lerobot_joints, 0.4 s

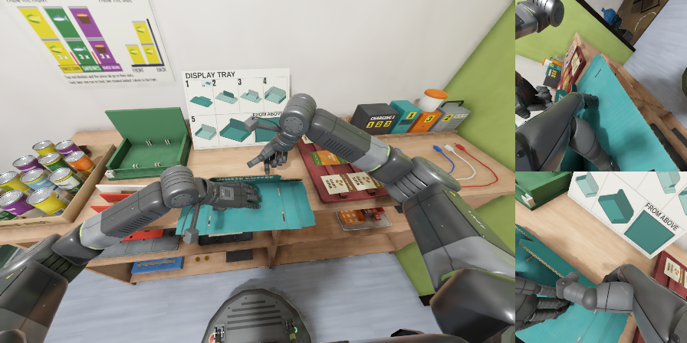R joints 75 31 -63 102 68 -96 60, 464 -82 82, -39 10 -92, 92 12 -38, 4, tips 85 30 75, 22 53 124, 6 44 74, -10 40 66, -21 39 60. L joints 50 37 -58 123 58 -68 -23, 396 35 9, 32 0 -95, -4 100 -1, 96, tips 11 20 120, 22 -119 118, 2 -123 123, -14 -118 118, -31 -112 97. Torso joints 258. Base. Head -5 44. Camera 106 -8 496, 67 -6 -74, -9 -100 1
{"right_j1.pos": 75.1, "right_j2.pos": 31.3, "right_j3.pos": -62.7, "right_j4.pos": 102.3, "right_j5.pos": 68.0, "right_j6.pos": -95.8, "right_j7.pos": 59.9, "right_grip.pos": 4, "right_thumb_x.pos": 85.0, "right_thumb_y.pos": 29.7, "right_thumb_z.pos": 75.4, "right_index_x.pos": 21.7, "right_index_y.pos": 53.2, "right_index_z.pos": 124.5, "right_middle_x.pos": 6.3, "right_middle_y.pos": 43.8, "right_middle_z.pos": 74.2, "right_ring_x.pos": -10.0, "right_ring_y.pos": 40.4, "right_ring_z.pos": 66.2, "right_little_x.pos": -21.4, "right_little_y.pos": 39.4, "right_little_z.pos": 59.8, "left_j1.pos": 50.4, "left_j2.pos": 37.1, "left_j3.pos": -57.6, "left_j4.pos": 123.0, "left_j5.pos": 57.7, "left_j6.pos": -68.2, "left_j7.pos": -22.9, "left_grip.pos": 100, "left_thumb_x.pos": 11.4, "left_thumb_y.pos": 19.5, "left_thumb_z.pos": 119.7, "left_index_x.pos": 21.8, "left_index_y.pos": -118.7, "left_index_z.pos": 118.1, "left_middle_x.pos": 1.9, "left_middle_y.pos": -123.3, "left_middle_z.pos": 122.8, "left_ring_x.pos": -13.6, "left_ring_y.pos": -117.7, "left_ring_z.pos": 117.6, "left_little_x.pos": -31.3, "left_little_y.pos": -111.6, "left_little_z.pos": 97.2, "t1.pos": 258.1, "forward.pos": 0.0, "left.pos": 0.0, "turn_left.pos": 0.0, "pan.pos": -4.9, "tilt.pos": 44.0}

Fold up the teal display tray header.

{"right_j1.pos": 75.5, "right_j2.pos": 30.9, "right_j3.pos": -62.8, "right_j4.pos": 100.5, "right_j5.pos": 67.2, "right_j6.pos": -95.0, "right_j7.pos": 58.4, "right_grip.pos": 2, "right_thumb_x.pos": 84.7, "right_thumb_y.pos": 29.9, "right_thumb_z.pos": 75.8, "right_index_x.pos": 21.8, "right_index_y.pos": 49.0, "right_index_z.pos": 123.1, "right_middle_x.pos": 6.3, "right_middle_y.pos": 43.8, "right_middle_z.pos": 74.3, "right_ring_x.pos": -10.1, "right_ring_y.pos": 40.4, "right_ring_z.pos": 65.5, "right_little_x.pos": -20.9, "right_little_y.pos": 39.2, "right_little_z.pos": 58.9, "left_j1.pos": 49.8, "left_j2.pos": 37.2, "left_j3.pos": -58.3, "left_j4.pos": 121.9, "left_j5.pos": 57.2, "left_j6.pos": -68.2, "left_j7.pos": -23.5, "left_grip.pos": 100, "left_thumb_x.pos": 14.1, "left_thumb_y.pos": 14.1, "left_thumb_z.pos": 121.9, "left_index_x.pos": 22.0, "left_index_y.pos": -116.5, "left_index_z.pos": 119.1, "left_middle_x.pos": 3.4, "left_middle_y.pos": -117.0, "left_middle_z.pos": 125.4, "left_ring_x.pos": -13.6, "left_ring_y.pos": -117.9, "left_ring_z.pos": 117.5, "left_little_x.pos": -31.2, "left_little_y.pos": -111.3, "left_little_z.pos": 97.1, "t1.pos": 257.6, "forward.pos": 0.1, "left.pos": 0.0, "turn_left.pos": 0.0, "pan.pos": -4.9, "tilt.pos": 43.9}
